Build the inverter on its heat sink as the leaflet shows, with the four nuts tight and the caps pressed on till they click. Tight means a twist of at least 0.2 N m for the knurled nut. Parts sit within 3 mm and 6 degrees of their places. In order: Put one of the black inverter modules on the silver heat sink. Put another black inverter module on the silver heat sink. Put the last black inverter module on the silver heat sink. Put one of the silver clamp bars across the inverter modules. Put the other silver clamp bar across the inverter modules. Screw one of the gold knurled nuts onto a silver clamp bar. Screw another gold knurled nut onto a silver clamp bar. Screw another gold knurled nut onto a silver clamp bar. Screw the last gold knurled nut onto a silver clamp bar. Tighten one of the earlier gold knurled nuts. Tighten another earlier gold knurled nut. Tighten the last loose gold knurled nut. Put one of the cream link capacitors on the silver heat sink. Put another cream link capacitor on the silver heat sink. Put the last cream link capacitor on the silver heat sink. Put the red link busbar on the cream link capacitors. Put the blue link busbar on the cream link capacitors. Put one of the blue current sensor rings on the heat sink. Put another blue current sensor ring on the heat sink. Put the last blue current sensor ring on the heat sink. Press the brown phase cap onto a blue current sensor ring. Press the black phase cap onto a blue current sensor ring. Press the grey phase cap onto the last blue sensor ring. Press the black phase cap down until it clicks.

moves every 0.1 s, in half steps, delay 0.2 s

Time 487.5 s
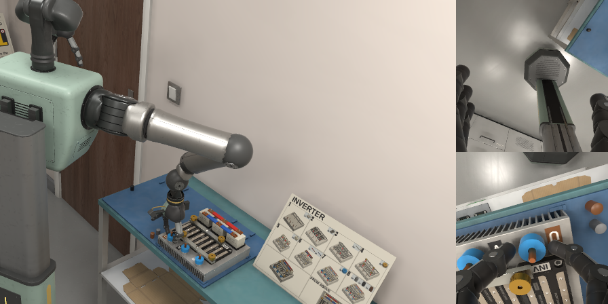C529 R488786609500600500445500584035t500473645i523602630m500526646r477600631e527670562 L368670701499600500594500467126t500576645i523426647m500426647r477426647e300599671

R488454508502508500500t500502500m500497500r500501499
R474458519504516501500t500510498i500501499m500485496r500498502
R457472532505528503500t500501501i500503497m500499501r500501500
R445490542507538504500t500504499m500496499
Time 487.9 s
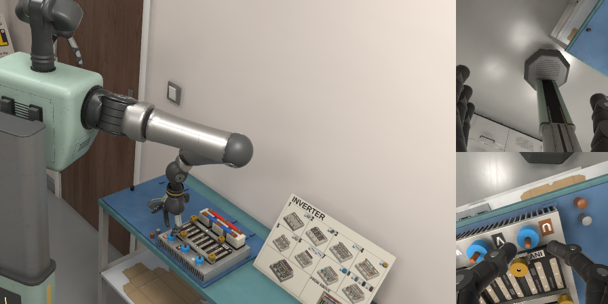C529 R485778611499600502451498587028t500476644i523600632m500521645r477602630e527668560 L368670701499600500594500467126t500576645i523426647m500426647r477426647e300599671

R437508548510542502500t500498501m500505502e506526581
R443524541508538502500i500503498e504530582
R457534530506528501500e499530567
R472542517506518501500i500503497e496528540
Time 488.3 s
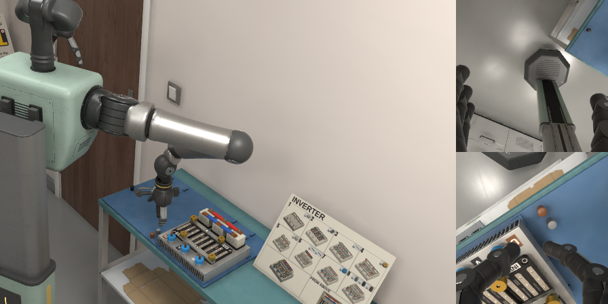C529 R473779621499600508478492597026t500477645i523599632m500521646r477603629e528673575 L368670701499600500594500467126t500576645i523426647m500426647r477426647e300599671

R487546503e494524521
R496540497
R498526498
R500514498
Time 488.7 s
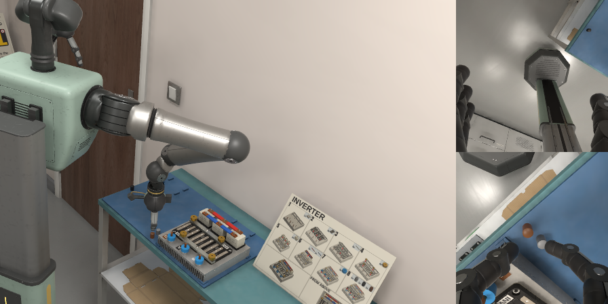C529 R469788623499599510486490598028t500476645i523602629m500522646r477603629e527678582 L368670701500600500594500467126t500576645i523426647m500426647r477426647e300599671

R498506500
R498500500
hold
hold
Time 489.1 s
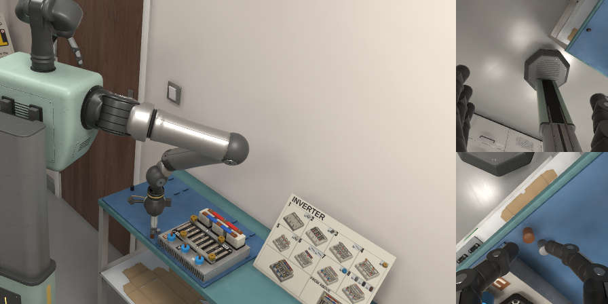C529 R469791623499599511486489598028t500476645i523602629m500522646r477603629e526679582 L368670701499600500594500467126t500576645i523426647m500426647r477426647e300599671

R498508498
R500518498500502500500
R500528498
R498532498
R498526498
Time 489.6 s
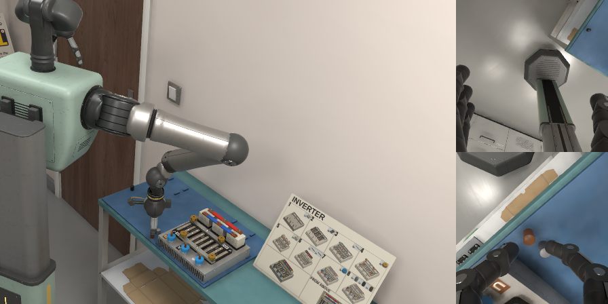C529 R470793623499599511487489599028t500476645i523602629m500522646r477603629e526681583 L368670701499600500594500467126t500576645i523426647m500426647r477426647e300599671

R498514498
R498506498
hold
hold
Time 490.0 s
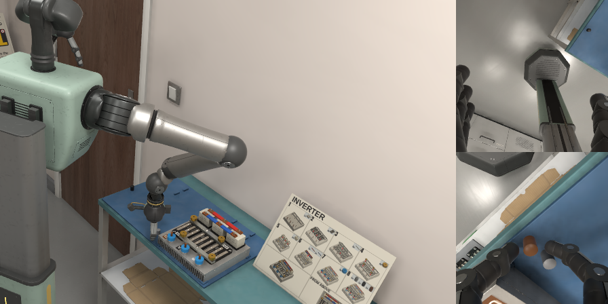C529 R469798623499599510487489599028t500476645i523602629m500522646r477603629e525683583 L368670701499600500594500467126t500576645i523426647m500426647r477426647e300599671

Rt500502500m500499500
Rt500505500m500495500
Rt500508500m500492500
Rt500505500m500495500
Rt500505500m500495500
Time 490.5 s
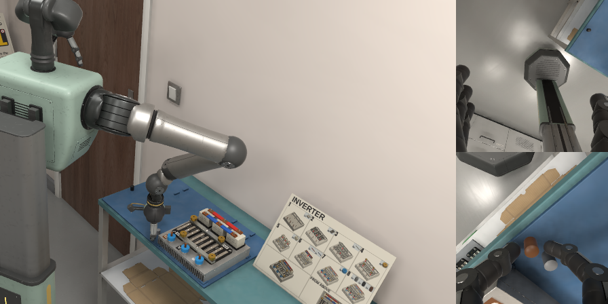C529 R470799623499599511487489599020t500480645i523602629m500518647r477603629e525683583 L368670701499600500594500467126t500576645i523426647m500426647r477426647e300599671

Rt500501500m500499500
Rt500508497i500498502m500488495r500499501
Rt500517492i500495505m500475487r500496503
Rt500525487i500494505m500465479r500493506
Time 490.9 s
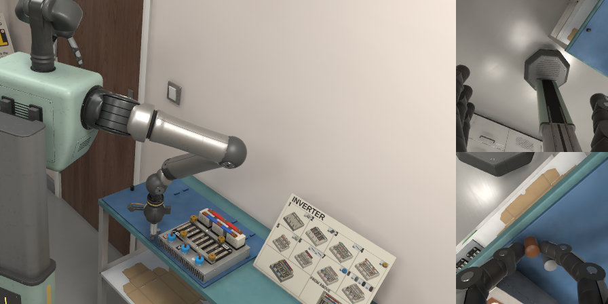C529 R470799623499599511487489599012t500484645i523602629m500514646r477603629e525683583 L368670701499600500594500467126t500576645i523426647m500426647r477426647e300599671

Ri500494505r500494505
Ri500494505r500494505
Ri500493505r500494505
Ri500493505r500493505
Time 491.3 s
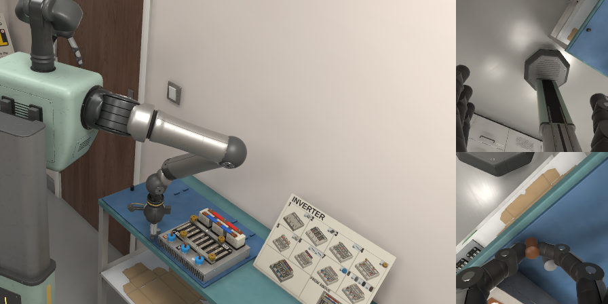C529 R470799623499599511487489599008t500486644i523595635m500512645r477596635e525683583 L368670701499600500594500467126t500576645i523426647m500426647r477426647e300599671

R498494498
R498488500i500495503
R498474500
R498464498
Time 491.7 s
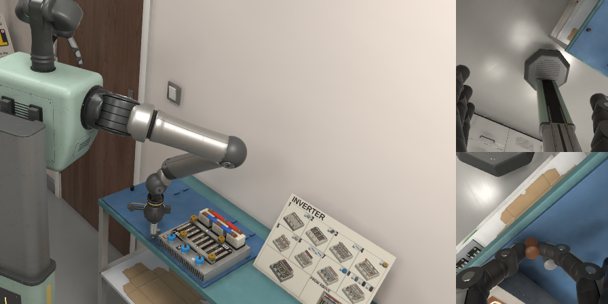C529 R470797623499599511487489599008t500486644i523588640m500512645r477587642e526683583 L368670701499600500594500467126t500576645i523426647m500426647r477426647e300599671

R500464498i500497502
R498468500
R498482500
hold
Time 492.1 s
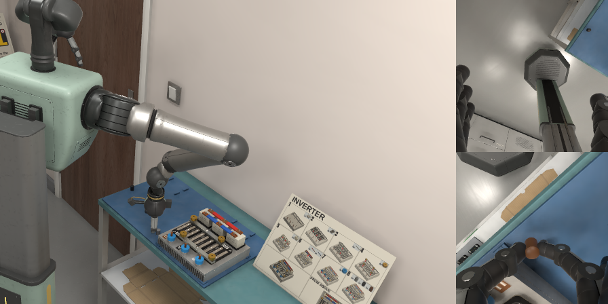C529 R470790623499599511487489599008t500486644i523585643m500512645r477586642e527679581 L368670701499600500594500467126t500576645i523426647m500426647r477426647e300599671

Ri500501499
hold
R498496498
R506488493i500498501
R515478485
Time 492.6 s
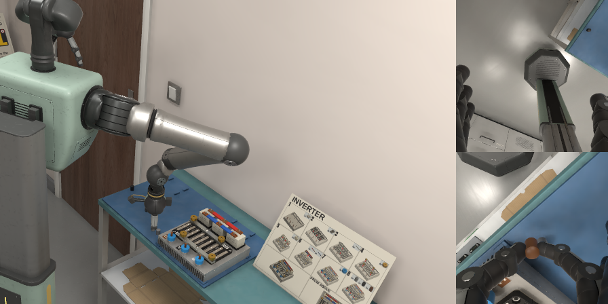C529 R470790623499599511487489599008t500486644i523584642m500512645r477586642e527679581 L368670701499600500594500467126t500576645i523426647m500426647r477426647e300599671

R528464471
R545452460
R554448454
R555456450
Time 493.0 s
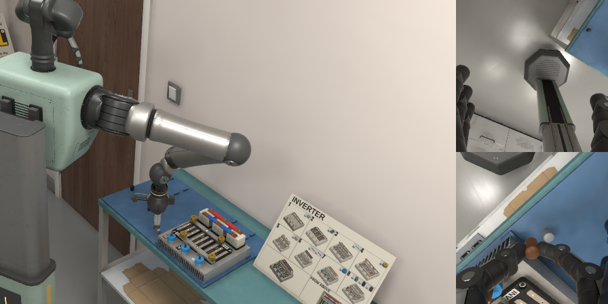C529 R475783619499599511487489599008t500486644i523583643m500512645r477586642e527672567 L368670701500600500594500467126t500576645i523426647m500426647r477426647e300599671

R547472459
R532492472
R515504487
R505510495498500500500
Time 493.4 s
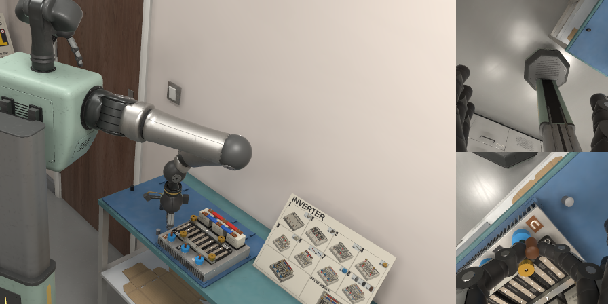C529 R486776609499599511487489598008t500486644i523583643m500512645r477586642e524664549 L368669700500600500594500467126t500576645i523426647m500426647r477426647e300599671

hold
hold
hold
hold
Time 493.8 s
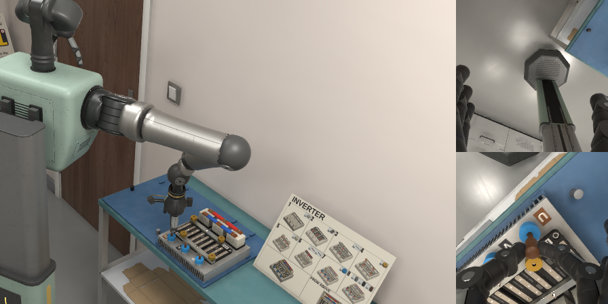C529 R488777608499599510487490599008t500486644i523583643m500512645r477586642e524664549 L368670701499600500594500467126t500576645i523426647m500426647r477426647e300599671

hold
R498500500
R498502500
R498506500
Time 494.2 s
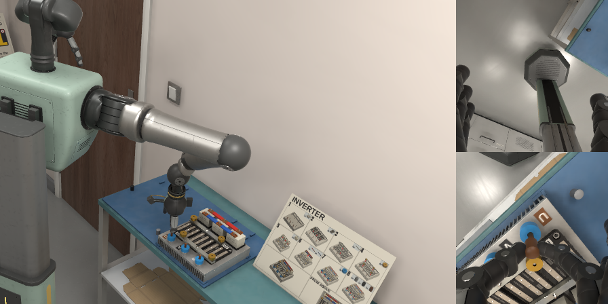C529 R488777608499599510487490599008t500486644i523583643m500512645r477586642e524664549 L368670701500600500594500467126t500576645i523426647m500426647r477426647e300599671

R496508499
R496510497
R498510498
hold
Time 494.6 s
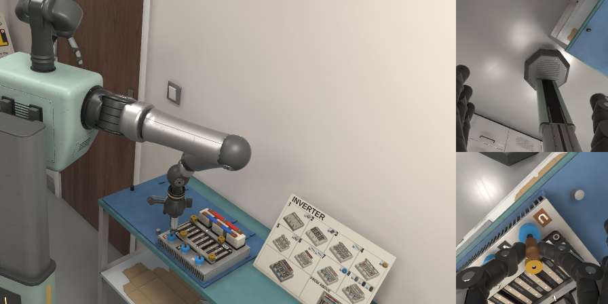C529 R488779608499599510487490599008t500486644i523583643m500512645r477586642e524664550 L368670701499600500594500467126t500576645i523426647m500426647r477426647e300599671

hold
hold
R496504497
R496510497t500517492i500499500m500474487r500502499
R498510498t500506498m500491497r500501500
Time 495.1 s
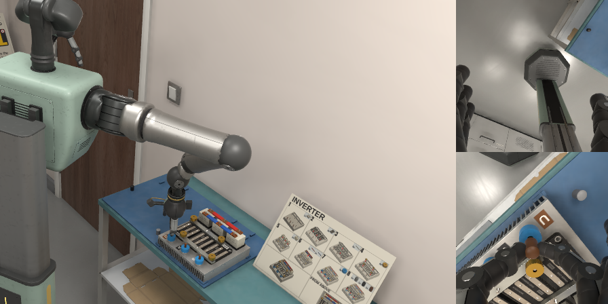C529 R488780608499599510487490599008t500486644i523583643m500512645r477586642e524665551 L368670701499600500594500467126t500576645i523426647m500426647r477426647e300599671

R498506498t500499500i500501500m500499500
Ri500501500m500500499
Rt500499499m500500499
Rm500500499
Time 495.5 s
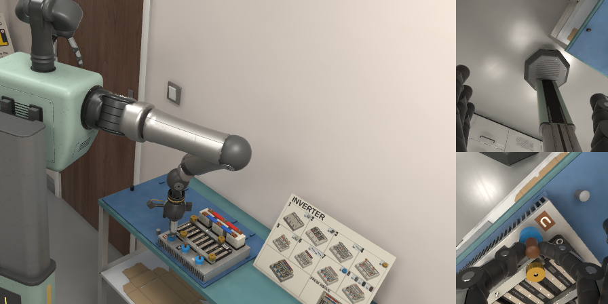C529 R488782608499599510487490599011t500485644i523583643m500514646r477586642e525665551 L368670701499600500594500467126t500576645i523426647m500426647r477426647e300599671

R498494500t500497500i500501499m500502500r500502499
R498484500t500496500m500502500
R498476500t500497500
R498476500t500498500i500509495m500502500r500507495
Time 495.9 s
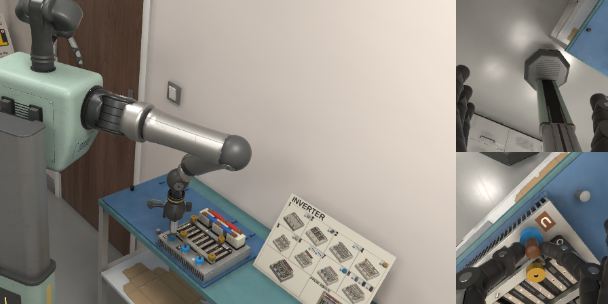C529 R488782608499599510487490599015t500483644i523583643m500516645r477586642e524665551 L368670701499600500594500467126t500576645i523426647m500426647r477426647e300599671

R498478500t500498501i500513491m500502501r500511492
Ri500511492m500502501r500510492
R498496500t500498501i500509493m500502501r500507494
Ri500509492r500504497
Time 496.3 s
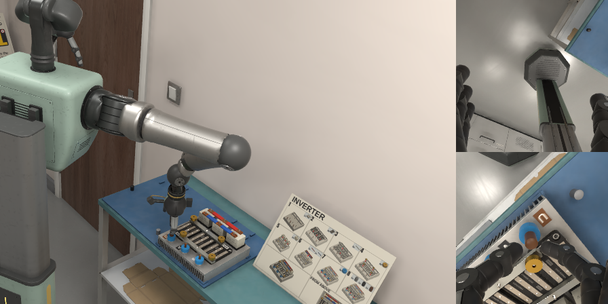C529 R488777608499599510487490599020t500480644i523593637m500518646r477595636e524664549 L368670701499600500594500467126t500576645i523426647m500426647r477426647e300599671

Ri500508493r500506494
Ri500504497
Ri500504496r500506494
Rt500503500i500504496m500497500r500505496
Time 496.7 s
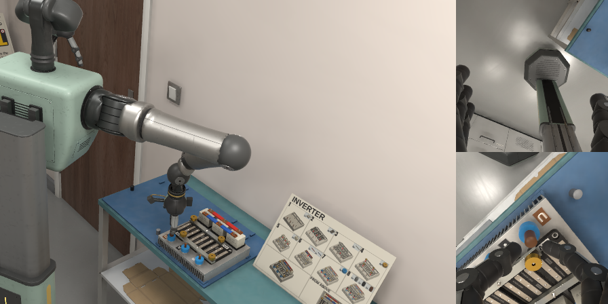C529 R488777608499599510487490599022t500479645i523598633m500519647r477597634e524664549 L368670701499600500594500467126t500576645i523426647m500426647r477426647e300599671

Rt500504500i500503497m500495500
Rt500504500m500495500
Rt500504500m500495500
Rt500504500m500495500
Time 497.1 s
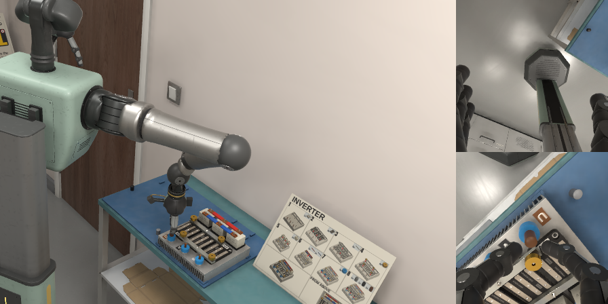C529 R488777608499599510487490599017t500481645i523602630m500516647r477601631e524664549 L368670701499600500594500467126t500576645i523426647m500426647r477426647e300599671

Rt500504500m500495500
Rt500504500m500495500
Rt500504500m500495500
Rt500504500m500495500
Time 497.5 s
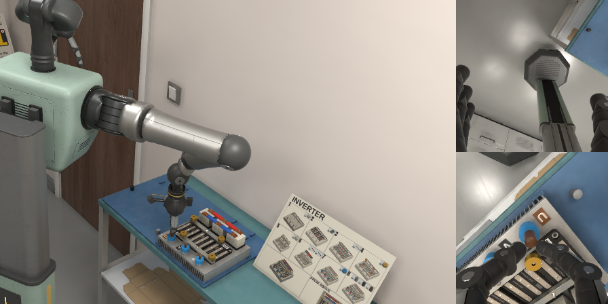C529 R488777608499599510487490599007t500486645i523602629m500511647r477601630e524664549 L368670701499600500594500467126t500576645i523426647m500426647r477426647e300599671

Rt500504501m500496500
Rt500504501m500497500
Rt500505500
Rt500504498i500500501m500493497
